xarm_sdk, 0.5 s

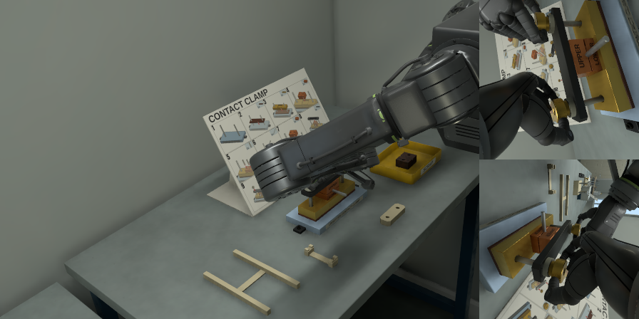R 464 -74 116, 74 8 -67, -11 99 0, 15, tips 14 19 91, 15 57 92, 5 37 59, -8 34 53, -17 33 47. L 467 68 116, 57 48 -67, -65 76 0, 15, tips 14 -19 91, 14 -57 91, 5 -36 59, -9 -34 52, -18 -33 48. Base. Camera -260 971 832, 64 -60 -48, -72 -68 -11
right.set_servo_cartesian([464.2, -73.7, 116.3, -179.8, 48.0, -173.7])
right.set_gripper_position(162)
right.move_thumb(13.9, 19.0, 91.1)
right.move_index(14.5, 57.4, 91.5)
right.move_middle(5.4, 36.5, 58.6)
right.move_ring(-8.5, 33.5, 52.6)
right.move_little(-17.5, 32.8, 47.3)
left.set_servo_cartesian([466.7, 68.2, 116.4, -179.6, 47.9, -139.2])
left.set_gripper_position(155)
left.move_thumb(13.5, -19.3, 90.6)
left.move_index(14.4, -56.9, 91.1)
left.move_middle(5.4, -36.2, 58.5)
left.move_ring(-8.6, -34.2, 52.4)
left.move_little(-17.6, -33.3, 47.7)
base.move(0.0, 0.0, 0.0)

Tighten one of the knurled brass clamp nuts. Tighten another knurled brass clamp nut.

right.set_servo_cartesian([463.9, -76.0, 116.8, -180.2, 48.2, -206.3])
right.set_gripper_position(4)
right.move_thumb(17.4, 45.9, 76.3)
right.move_index(20.6, 31.0, 74.1)
right.move_middle(5.4, 36.5, 54.3)
right.move_ring(-8.4, 33.5, 49.7)
right.move_little(-17.7, 33.9, 43.9)
left.set_servo_cartesian([467.0, 65.4, 116.3, -179.8, 48.1, -172.0])
left.set_gripper_position(0)
left.move_thumb(16.7, -45.1, 77.6)
left.move_index(20.6, -30.6, 73.9)
left.move_middle(5.4, -36.2, 54.2)
left.move_ring(-8.6, -34.2, 49.5)
left.move_little(-17.7, -33.4, 44.8)
base.move(-0.1, 0.0, 0.0)
